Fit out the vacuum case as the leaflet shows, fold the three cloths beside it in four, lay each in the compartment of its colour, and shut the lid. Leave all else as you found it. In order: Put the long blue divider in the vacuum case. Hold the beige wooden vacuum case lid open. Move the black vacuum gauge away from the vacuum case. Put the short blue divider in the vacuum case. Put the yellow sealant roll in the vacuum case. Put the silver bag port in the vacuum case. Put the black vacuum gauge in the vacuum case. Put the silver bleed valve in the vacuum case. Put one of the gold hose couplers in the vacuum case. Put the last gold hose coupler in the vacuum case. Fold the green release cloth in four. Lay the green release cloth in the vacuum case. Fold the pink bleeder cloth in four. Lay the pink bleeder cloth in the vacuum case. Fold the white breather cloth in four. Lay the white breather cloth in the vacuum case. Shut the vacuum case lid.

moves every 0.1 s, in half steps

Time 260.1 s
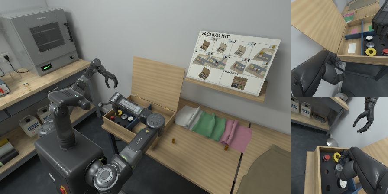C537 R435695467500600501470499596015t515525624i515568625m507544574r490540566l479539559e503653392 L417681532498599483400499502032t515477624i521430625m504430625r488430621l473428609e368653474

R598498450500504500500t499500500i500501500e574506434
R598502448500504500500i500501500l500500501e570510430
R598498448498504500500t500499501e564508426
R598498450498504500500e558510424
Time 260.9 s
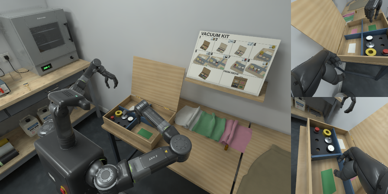C537 R478696446500600501477499597015t515526625i515569625m507544574r490540566l479539560e528656359 L417681532499599483400499502032t515477624i521430625m504430625r488430621l473428609e368653474

R598500450500506500500
R598500450
R596500452498504500500e518504424
R598498454498504500500e512500430
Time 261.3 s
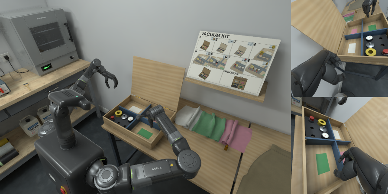C537 R499696435500600500480500598015t515526625i515569625m507544574r490540566l479539560e533659341 L417681531498599483400499502032t515477624i521430625m504430625r488430621l473428609e368653474

R600498452500504500500
R598500452500504498500
R600502450500506498500
R594502454
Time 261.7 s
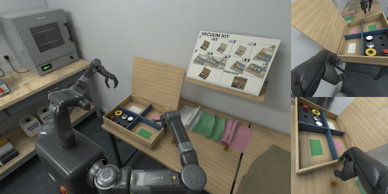C537 R520696425500600501483499599015t515526625i515569625m507544574r490540566l479539560e534660326 L418681531498599483400499502032t515477624i521430625m504430625r488430621l473428609e368653474

R576518462500504500500
R556536470
R542546476498502500500
R536542480
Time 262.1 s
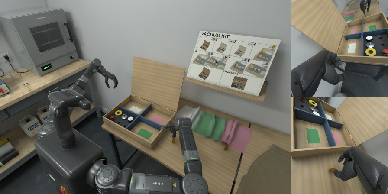C537 R531704419500600500485500599015t515526625i515569625m507544574r490540566l479539560e534663319 L418681531498599483400499502032t515477624i521430625m504430625r488430621l473428609e368653474

R522526486500502500500
R508508494
hold
hold
hold
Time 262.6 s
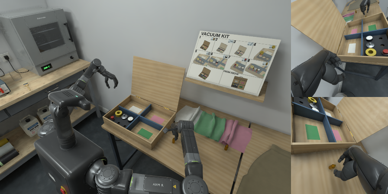C537 R534706418500600500485500599015t515526625i515569625m507544574r490540566l479539560e534664317 L418681531498599483400499502032t515477624i521430625m504430625r488430621l473428609e368653474

hold
Re500492502
R496496500
hold
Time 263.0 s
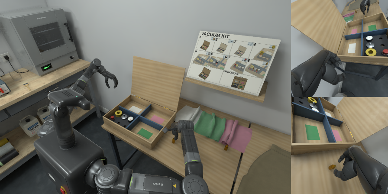C537 R533706419500600500485500599015t515526625i515569625m507544574r490540566l479539560e534663317 L418681531498599483400499502032t515477624i521430625m504430625r488430621l473428609e368653474

hold
hold
hold
R498518504
R498536510
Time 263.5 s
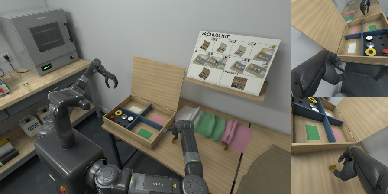C537 R533707419500600501485499599015t515526625i515569625m507544574r490540566l479539560e534664317 L418681531498599483400499502032t515477624i521430625m504430625r488430621l473428609e369653474

R498540508
R500530504
R500518498
hold
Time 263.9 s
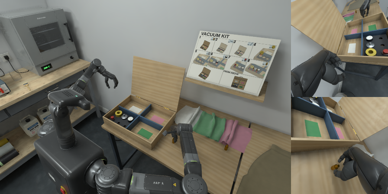C537 R533715420500600500485500599015t515526625i515569625m507544574r490540566l479539560e534666319 L418681531498599483400499502032t515477624i521430625m504430625r488430621l473428609e369653474

hold
hold
Rt500504500i500498500
Rt500506500i500496500
hold
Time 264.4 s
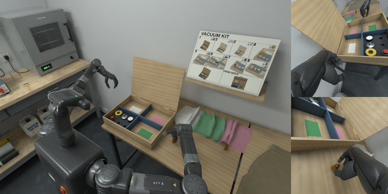C537 R533715420500600500485500599012t515528625i515567625m507544574r490540566l479539560e534666319 L418681531498599483400499502032t515477624i521430625m504430625r488430621l473428609e368653474

Rt500505500i500496500
Rt500505500i500496500
Rt500505500i500496500
Rt500505500i500495500
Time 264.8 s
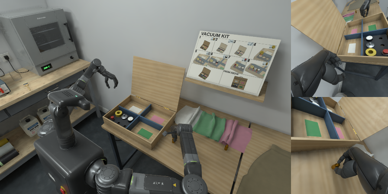C537 R533715420500600500485500599004t515534625i515562625m507544574r490540566l479539560e534666319 L418681531498599483400499502032t515477624i521430625m504430625r488430621l473428609e369653474

Ri501495500
Rt500503499i500498499
Rt500507497i501494498m500500498r500501499l500501498
Rt501508497m500500497r500500497l501500497
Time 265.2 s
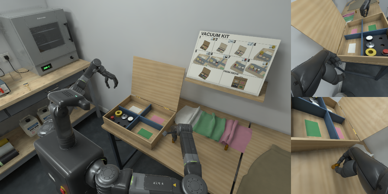C537 R533714420500600500485500599000t515537624i516560625m507544573r490540565l478539559e534666319 L418681531498599483400499502032t515477624i521430625m504430625r488430621l473428609e369653474

Ri501494498
Rt500507498i501493498m500500497r500500497l501500497
Rm500500497r500500497
Rt500504499i500496499m500500497r500500497l500500498
Rt500503499i500497499m500500497r500501498l500501498
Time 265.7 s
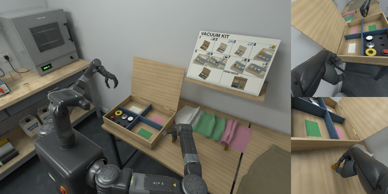C537 R533714420500600500485500599000t515537624i516559625m507544569r490540561l479539555e534666319 L418681531498599483400499502032t515477624i521430625m504430625r488430621l473428609e369653474

R500492498
R498480498
R498460500
R494440500
